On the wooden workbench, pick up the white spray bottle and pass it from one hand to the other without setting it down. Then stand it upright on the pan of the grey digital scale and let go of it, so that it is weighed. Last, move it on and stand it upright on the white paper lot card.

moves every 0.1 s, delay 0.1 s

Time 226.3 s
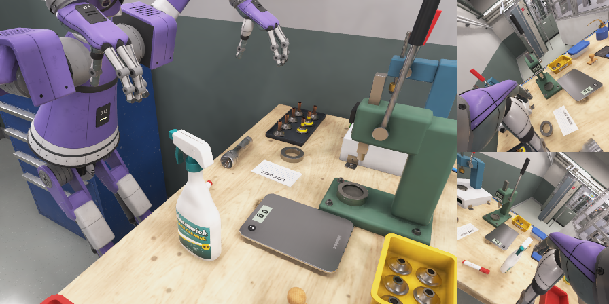C532 R447552395500600500586500449096t515488623i521606624m504606625r487607622e354510384 L516560469500600500414500551096t515512623i521394624m504394625r487393622e476507555

hold
R499500499501501500500
R498501497502503499500
R497502493504505498500
R495503490505508497500
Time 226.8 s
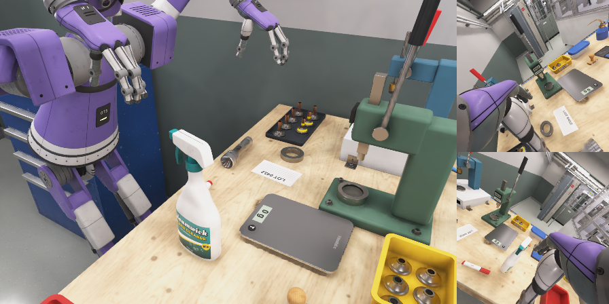C532 R446552394501600503584500446096t515488623i521606624m504606625r487607622e353511383 L516560469500600500414500551096t515512623i521394624m504394625r487393622e476507555

R493504488507510497500
R492505487509512496500
R492505486510513496500
R492506485510514496500
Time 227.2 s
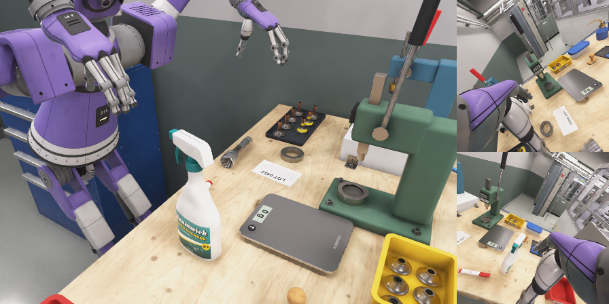C532 R444554389508599514574503433096t515488623i521606624m504606625r487607622e349518380 L516560469500600500414500551096t515512623i521394624m504394625r487393622e476507555

R492507486510514496500
R493509487510513496500
R494510488511513496500
R494512488512513496500
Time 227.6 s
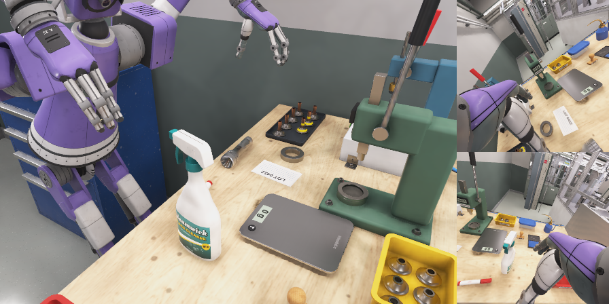C532 R441557384518595527560511421096t515488623i521606624m504606625r487607622e345527376 L516560469500600500414500551096t515512623i521394624m504394625r487393622e476507555

R495513490512512497500
R496514491512512497500
R498514493512512497500
R499515494512512497500
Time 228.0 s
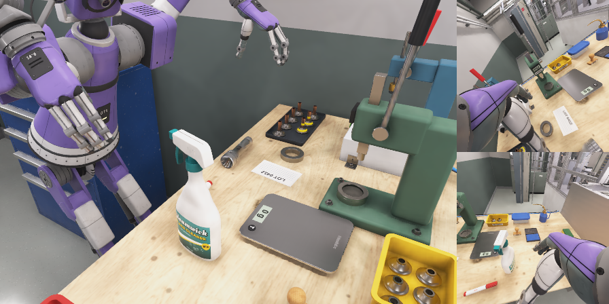C532 R440562381528588539547523415096t515488623i521606624m504606625r487607622e343539371 L516560469500600500414500551096t515512623i521394624m504394625r487393622e476507555

R500516496513512498500
R502517497513511499500
R504518500514511499500
R505519501514510499500e514540489 Le500500500
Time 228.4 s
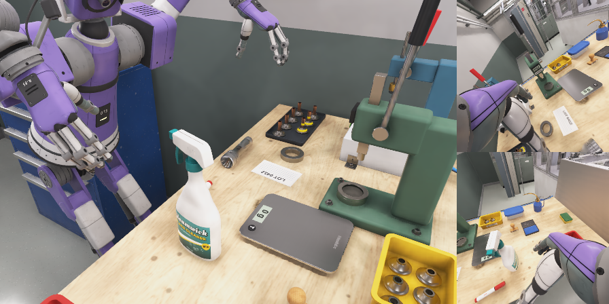C532 R441569380538578550533538414096t515488623i521606624m504606625r487607622e346554367 L516560469500600500414500551096t515512623i521394624m504394625r487393622e476507555

R507520504514510500500e512532493
R507521505513510501500e508520497
R509518508513509501500e503507499
R510519509513508502500e493483502
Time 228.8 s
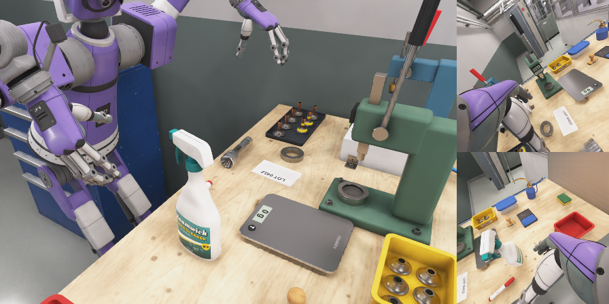C532 R444577383545567558522555419096t515488623i521606624m504606625r487607622e350564365 L516560469500600500414500551096t515512623i521394624m504394625r487393622e476507555

R512518511513508502500
R513520514513508503500
R514518517511508504500
R516519519510508506500
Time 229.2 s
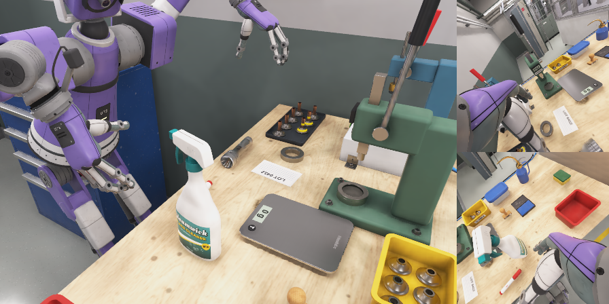C532 R450584388549559564510569429096t515488623i521606624m504606625r487607622e348543368 L516559469500600500414500551096t515512623i521394624m504394625r487393622e476507555

R517517518506509507500
R516514516501511508500
R513510512495511509500
R511507508491512509500
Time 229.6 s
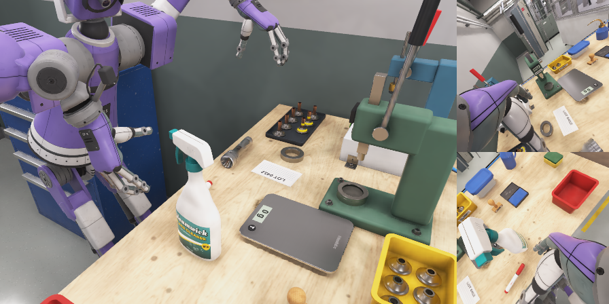C532 R456590394551563558492571431096t515488623i521606624m504606625r487607622e362523370 L516560469500600500414500551096t515512623i521394624m504394625r487393622e476507555

R511505505489512508500
R510503503488512506500
R508503503487512506500e537473518
R507504504487512506500e539481515
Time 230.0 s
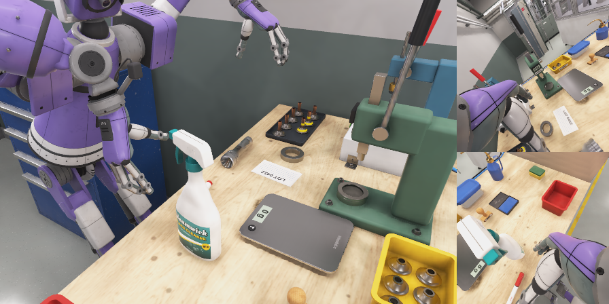C532 R460593395553576537472557423096t515488623i521606624m504606625r487607622e378507379 L516560469500600500414500551096t515512623i521394624m504394625r487393622e476507555

R507506504487511505500e539487513
R508506503486511503500e539492511
R506507503486511503500e539505502
R506507504485511502500e540519491
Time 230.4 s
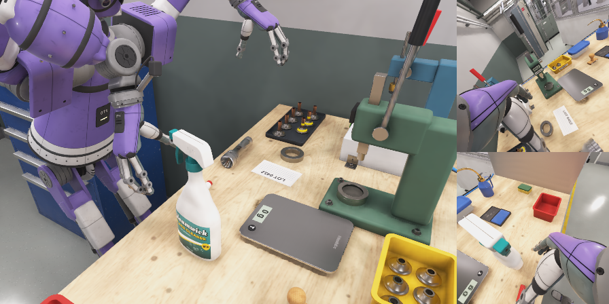C532 R463595396552585513456539419096t515488623i521606624m504606625r487607622e394505383 L516560469500600500414500551096t515512623i521394624m504394625r487393622e476507555

R505508503485511501500e540533482
R505508503484510499500e541544478
R504509503484509498500e542556478
R503511504483508497500e543571479
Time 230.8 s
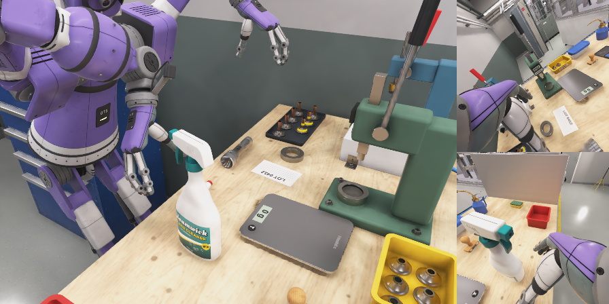C532 R465598396552584486445521419096t515488623i521606624m504606625r487607622e411522375 L516560469500600500414500551096t515512623i521394624m504394625r487393622e476507555

R501510502485506496500e533574482
R499507499490504496500e519552490
Re505524496
hold
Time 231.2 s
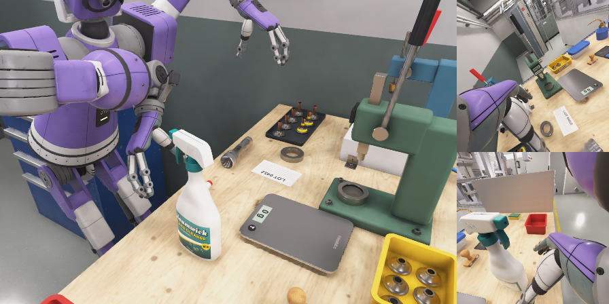C532 R465601396554579471441512420096t515488623i521606624m504606625r487607622e420543370 L516560469500600500414500551096t515512623i521394624m504394625r487393622e476507555

hold
R500501500
hold
R500501499
